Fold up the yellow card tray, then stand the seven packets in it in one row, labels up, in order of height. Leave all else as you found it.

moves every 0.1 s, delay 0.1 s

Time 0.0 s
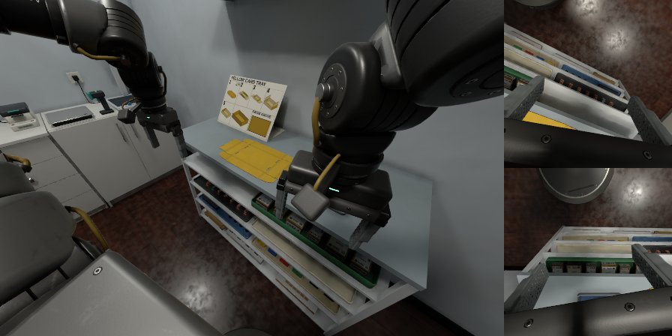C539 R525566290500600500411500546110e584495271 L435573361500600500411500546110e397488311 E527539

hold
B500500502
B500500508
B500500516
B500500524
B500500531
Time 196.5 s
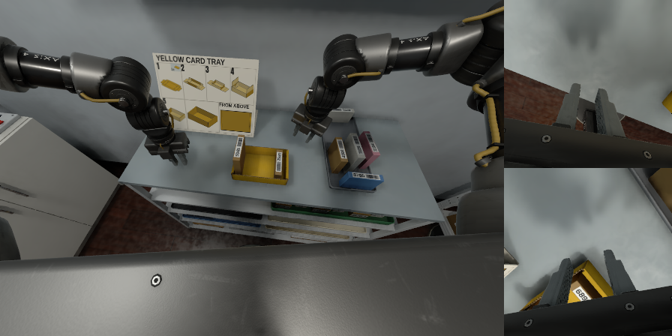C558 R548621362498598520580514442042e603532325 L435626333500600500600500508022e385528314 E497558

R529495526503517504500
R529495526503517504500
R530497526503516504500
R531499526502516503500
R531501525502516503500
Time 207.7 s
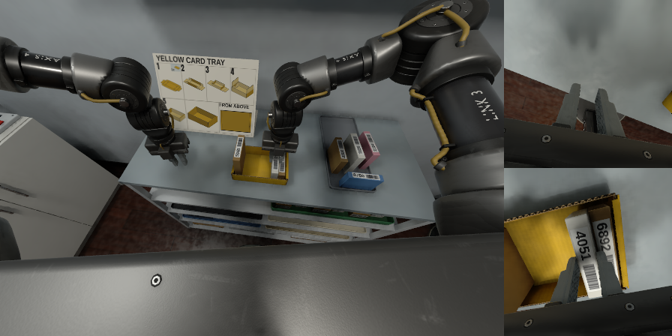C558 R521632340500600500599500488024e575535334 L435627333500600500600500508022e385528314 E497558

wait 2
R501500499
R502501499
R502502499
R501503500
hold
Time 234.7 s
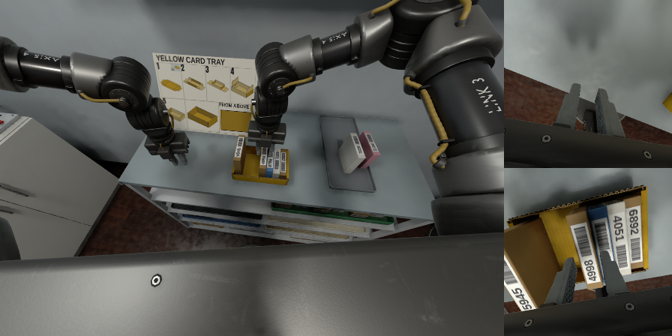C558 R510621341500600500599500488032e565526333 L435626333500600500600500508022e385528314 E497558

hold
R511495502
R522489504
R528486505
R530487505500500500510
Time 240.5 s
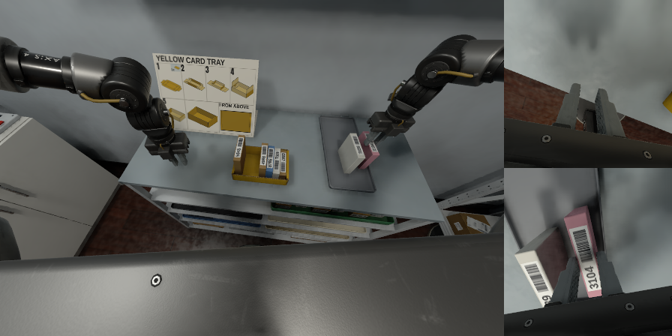C558 R610624353500600500600500496024e633532302 L435627333500600500600500508022e385528314 E497558

R500495500
R500490500
R500486500
R500485500
R500478502
R500471503
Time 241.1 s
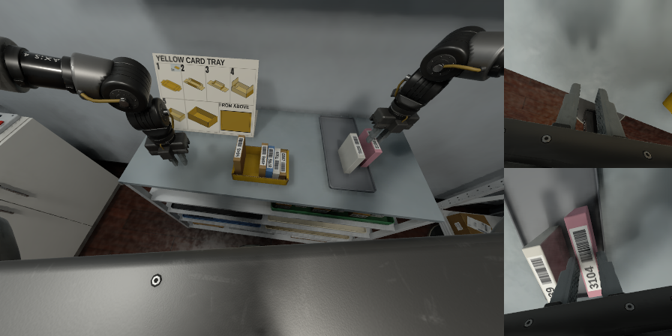C558 R610619353499600500600501496024e633528301 L435627333500600500600500508022e385528314 E497558

R500467503
R500467502
R500467502
R499467502e492476497
R495474502
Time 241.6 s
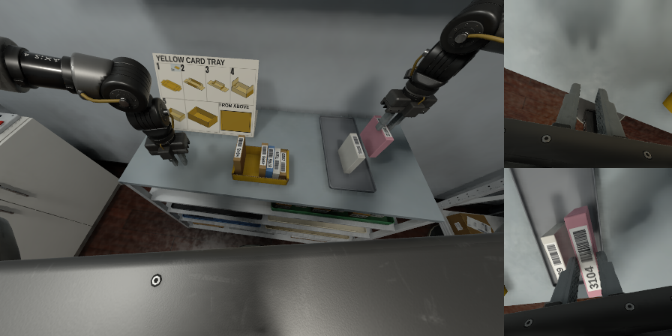C558 R610603355499600500600501496024e631520299 L435627333500600500600500508022e385528314 E497558

R491481502
R489486502
R487488502e491486503
R480491501e488484504
R472495499
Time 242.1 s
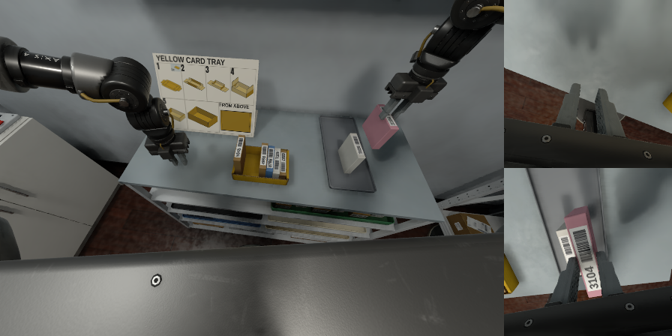C558 R606595356500600500600500496024e628514300 L435627333500600500600500508022e385528313 E497558

R467498498
R466499499
R467499499
R467499498500500500500e485494510
R463499497500501500500
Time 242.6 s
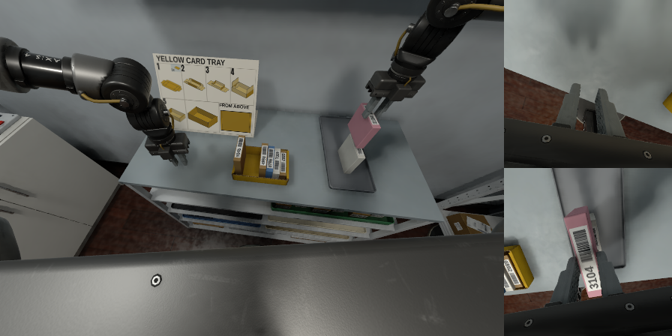C558 R589594355500600500600500496024e620510305 L435627333500600500600500508022e385528314 E497558

R458500495
R457502494500502500500
R457503494500502500500
R458503494500502501500
R458503493500502501500e475497514
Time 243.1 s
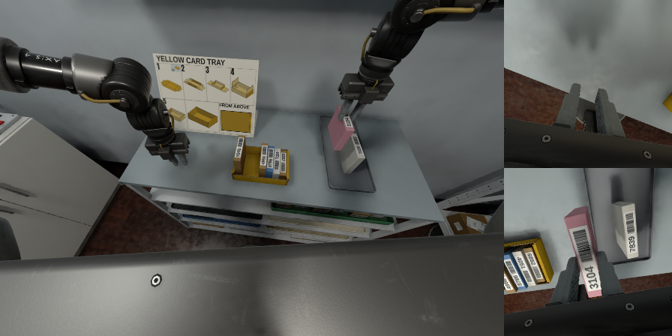C558 R570594353500600500600500493024e612509311 L435627333500600500600500508022e385528314 E497558

R458502494500503500500
R457502494
R456502495500502500500
R457503494500502500500
R457504493
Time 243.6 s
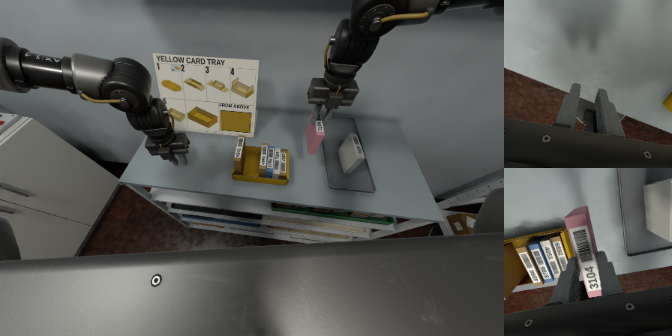C558 R549596350500600500599500489024e598508319 L435627333500600500600500508022e385528314 E497558

R457505491e467500511
R458504491500500501500
R458503491
R459504491
R458504490
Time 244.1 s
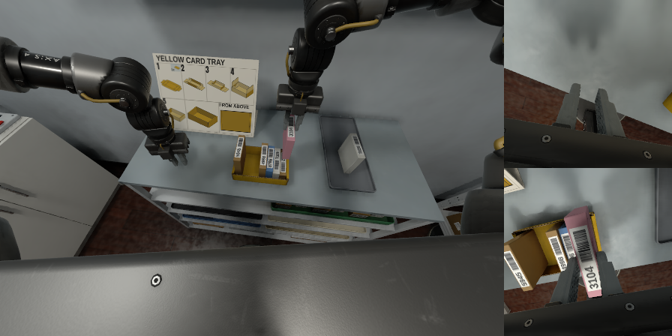C558 R525598346500600500599500488024e578509326 L435627333500600500600500508022e385528314 E497558

R458504490e462500505
R459503491
R469504494
R479505497
R486505499
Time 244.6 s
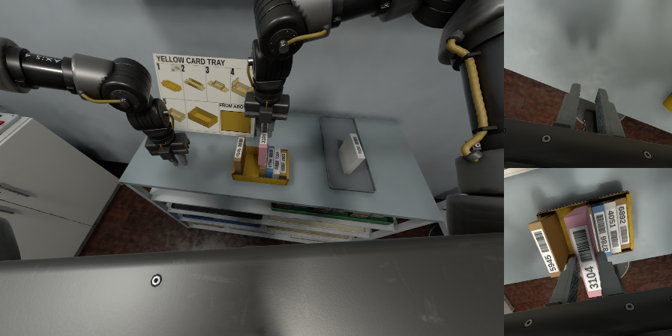C558 R506601342500600500599500488024e562511328 L436627333500600500600500508022e386529314 E497558

R488505499
R492503499
hold
R500499500
hold
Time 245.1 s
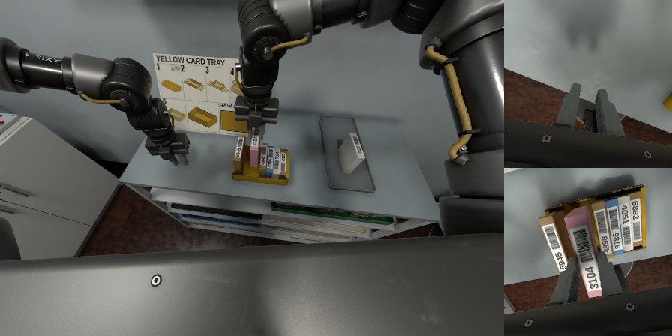C558 R502603342500600500599500488024e559512328 L435627333500600500600500508022e385529314 E497558

hold
hold
R500506500
R500512500
R500517499
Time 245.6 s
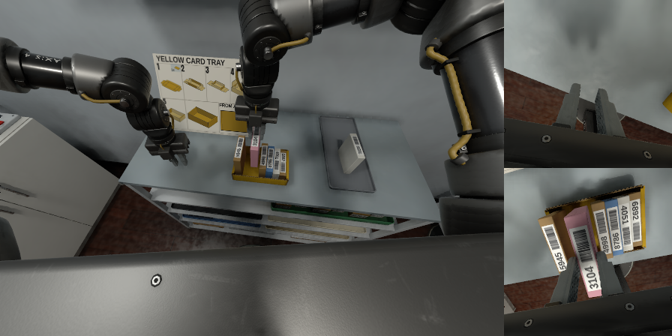C558 R502604342500600500599500488024e558514329 L435627333500600500600500508022e385529314 E497558

R500517500
R500517499
R500516500
R500516499
R500516500
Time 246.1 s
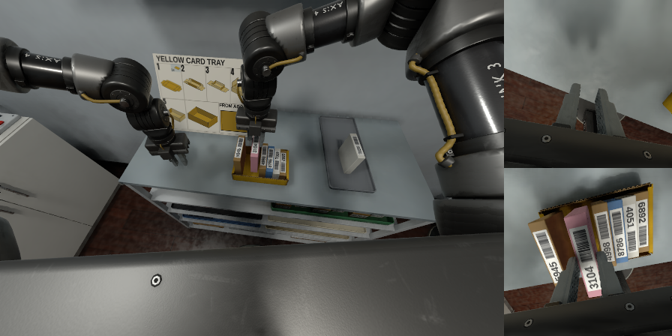C558 R502612342500600500599500488024e558519331 L435627333500600500600500508022e385529314 E497558

R500515500
R500516500
R500515500
R501515499
R502512499
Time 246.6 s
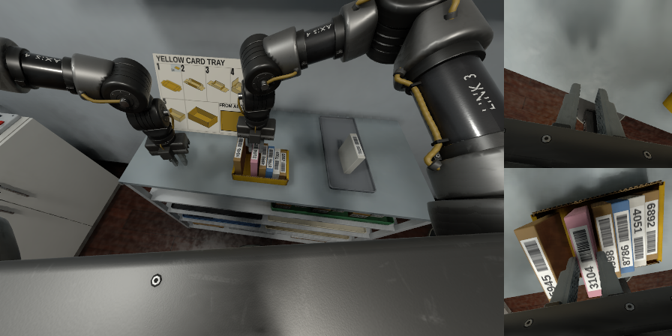C558 R502620342500600500599500488024e557525332 L435627333500600500600500508022e385529314 E497558

R503509499
R504505499
R504502499
R503501500
R502502500
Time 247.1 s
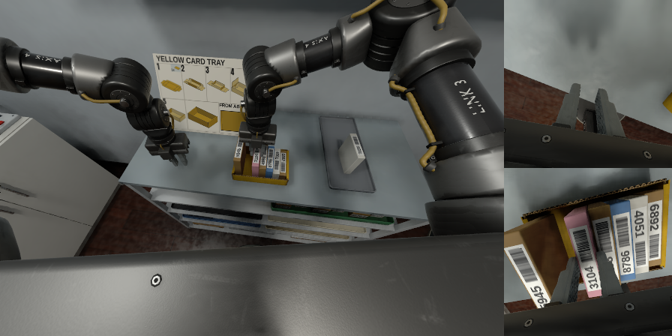C558 R503625342499600500599501488024e558528333 L435627333500600500600500508022e385529314 E497558

R501502500
hold
hold
R501500500e496496499
R500500500500500499515
R500499500500500499508
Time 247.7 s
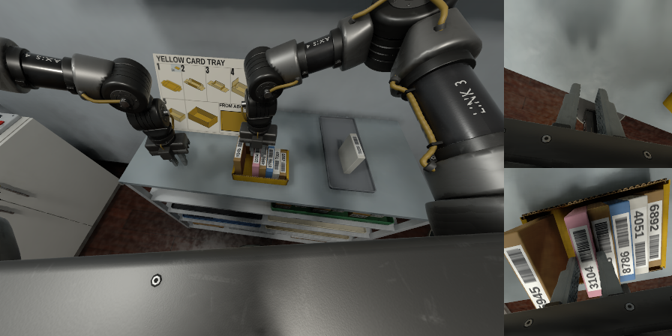C558 R503625342499600500599501488024e558527333 L435627333500600500600500508022e385529314 E497558

hold
hold
hold
hold
R500499500
R500494500
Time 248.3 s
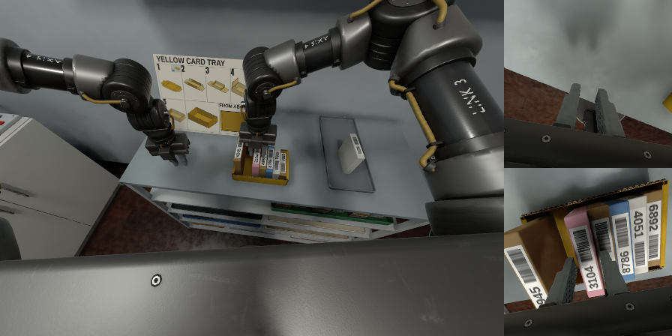C558 R503625342500600500599500488032e557527333 L435627333500600500600500508022e385529314 E497558

R500488500
R500484499
R500484499
R500490500
R500496500
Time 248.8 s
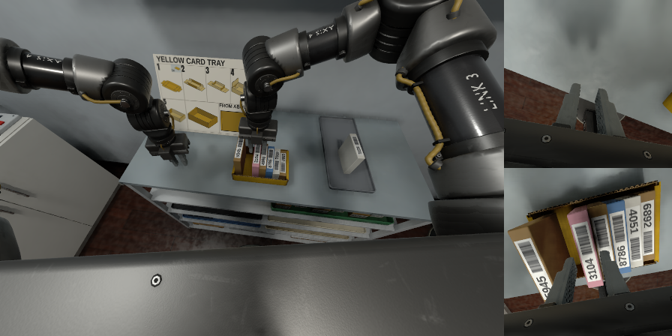C558 R503619342500600500599500488032e558523332 L435627333500600500600500508022e385529314 E497558

hold
hold
hold
R512497501
R524493503
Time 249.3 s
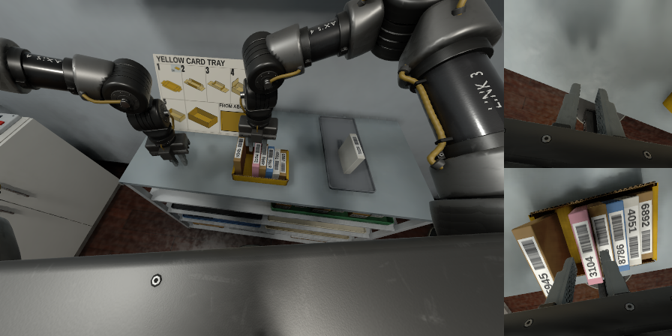C558 R503618342500600500599500488032e559523332 L435627333500600500600500508022e385529314 E497558

R533491504
R534492504500500500510
R538495504
R542497504500499500500
R545498503e541495491
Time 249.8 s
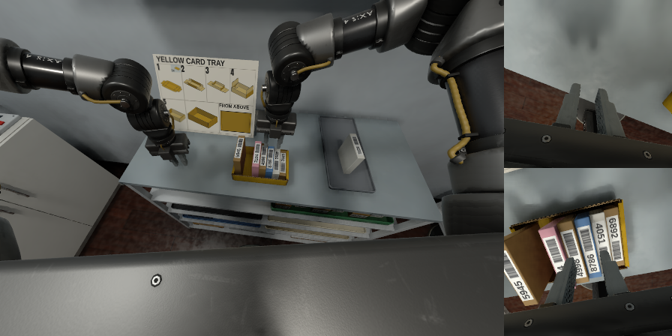C558 R520615344500600500599500488040e577520330 L435627333500600500600500508022e385529314 E497558

R546498503500499500500
R546498503500499500500
R544497503
R544497503500499499500
R544497503500498499500
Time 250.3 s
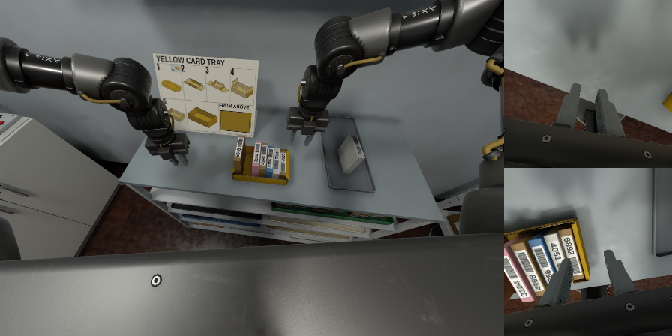C558 R543614345499600500600501490042e597519324 L435627333500600500600500508022e385529314 E497558

R544498502e534498483
R545498502500499500500
R545498503500499500500
R544498503
R545498503500499500500
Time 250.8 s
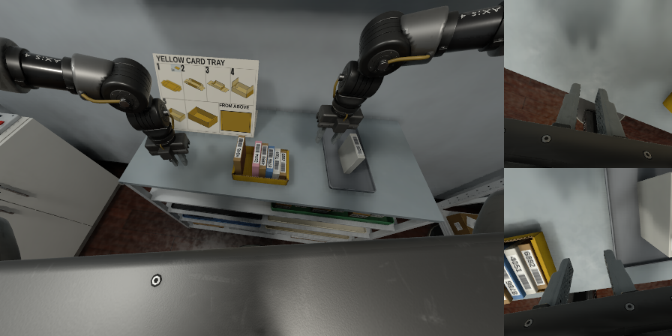C558 R563613347500600500600500492042e611519316 L435627333500600500600500508022e385529314 E497558

R544498502e526500480
R536499502
R528500501500499499500
R524502501
R524502501
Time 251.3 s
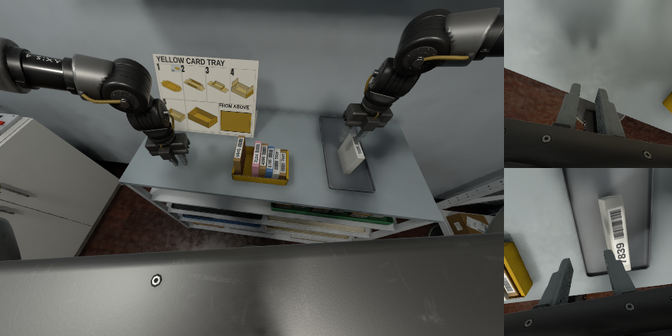C558 R584612348500600500600500494042e625520307 L435627333500600500600500508022e385529314 E497558

R524502501
R523501501
R514501500
hold
R500500500
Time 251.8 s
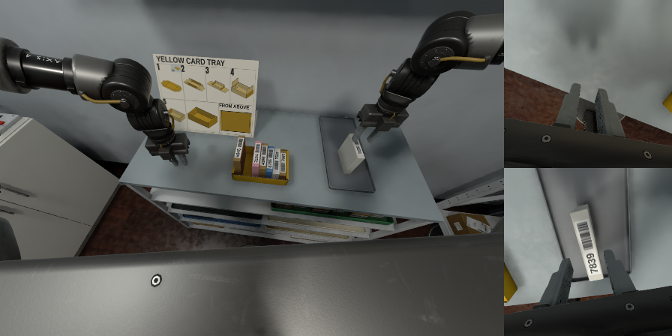C558 R594613348500600500600500494042e629522303 L435627333500600500600500508022e385529314 E497558

hold
hold
R500506500
R500512500
R500515501
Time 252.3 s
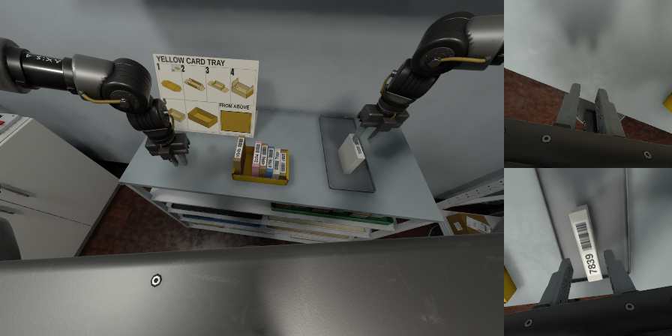C558 R594614348500600500600500494042e629522303 L435627333500600500600500508022e385529314 E497558

R500514501
R499511500e502511502
R499508500
R500506500
R500505500
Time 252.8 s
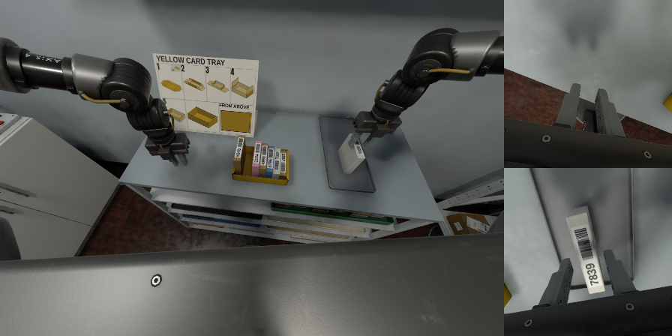C558 R594620348500600500600500494042e629527305 L435627333500600500600500508022e385529314 E497558

hold
hold
R500500500
R500500500500500500494
hold
hold
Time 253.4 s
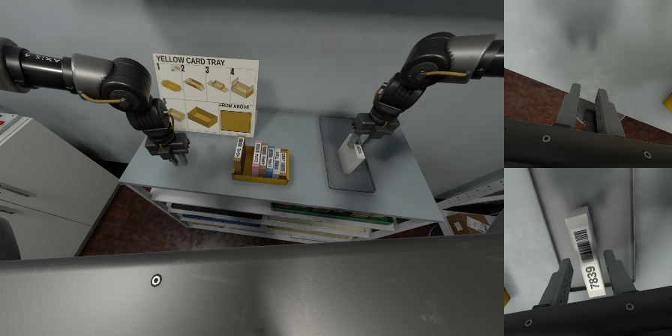C558 R594622348500600500600500494041e629528305 L435627333500600500600500508022e385529314 E497558

R500500500500500500494
hold
R500500499500500500494
hold
R500500500500500500494
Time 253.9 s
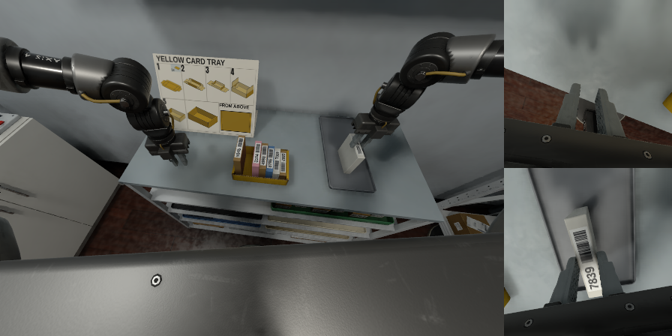C558 R594622348500600500600500494025e629528305 L435627333500600500600500508022e385529314 E497558

hold
R500500500500500500494
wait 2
R499494500
R499488500
R498483500
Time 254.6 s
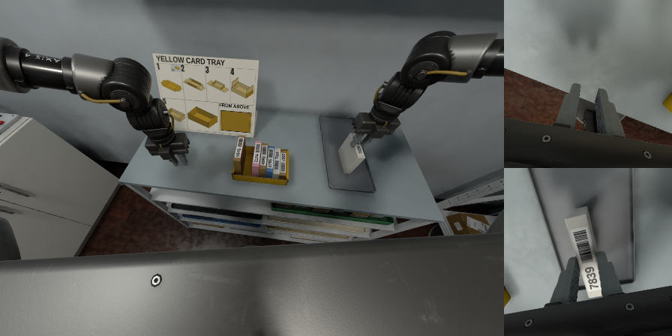C558 R594620348500600500600500494024e629527305 L435627333500600500600500508022e385529313 E497558

R497483499
R491483499
R484484499
R480483499
R479483499
